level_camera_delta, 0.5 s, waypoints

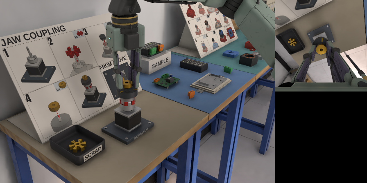R -33 316 700, 0 100 0, 90 0 44, 28. Camera 1322, 0 45 89, 100 1 0

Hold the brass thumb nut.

R501500500500617500490
